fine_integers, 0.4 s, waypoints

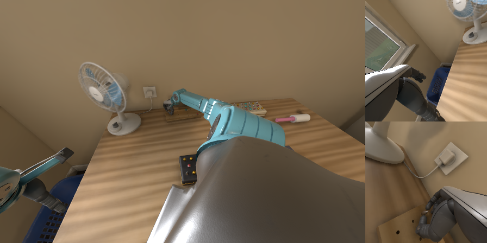R 484 -694 15, 6 -3 -100, 89 -46 6, 10, tips 18 29 106, 17 65 108, 6 44 74. L 471 -43 225, 0 0 -100, -100 0 0, 96, tips 15 12 123, 21 -106 124, 4 -106 125. Base. Head -68 42. Camera 123 -78 562, 28 -69 -67, -93 -38 0
48372,-69353,1524,26344,16064,491,1031,1784,2874,10633,1748,6451,10823,644,4357,7399,47088,-4286,22529,22219,-22189,-36,9600,1516,1196,12310,2121,-10564,12425,409,-10618,12530,0,0,0,-11825,7298

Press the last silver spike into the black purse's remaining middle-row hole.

48372,-69354,824,26339,16063,481,841,1773,3136,10658,1795,6146,10818,641,4376,7332,47072,-4262,22529,22203,-22184,-62,9600,1516,1196,12311,2121,-10564,12425,409,-10618,12530,2,-5,1,-11802,7309
